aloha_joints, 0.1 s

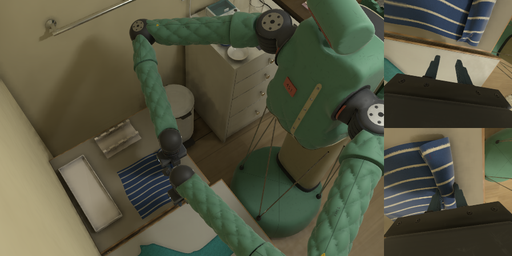R joints 69 50 -90 124 -111 84 -12, 593 -162 814, 0 0 -100, -100 4 0, 28. L joints 83 32 -99 114 81 -81 -6, 640 8 865, -3 0 -100, -100 0 3, 38. Torso joints 676. Base. Camera 908 455 2224, -29 -44 -85, -84 55 0
[1.453, 0.552, -1.727, 1.989, 1.415, -1.415, -0.111, 0.35, 1.208, 0.868, -1.575, 2.163, -1.932, 1.467, -0.214, 0.25, 0.676, 0.000, 0.000, 0.000]

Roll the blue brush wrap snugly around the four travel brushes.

[1.435, 0.529, -1.700, 1.880, 1.571, -1.456, -0.217, 0.32, 1.207, 0.868, -1.575, 2.162, -1.932, 1.466, -0.214, 0.23, 0.676, 0.000, 0.000, 0.000]
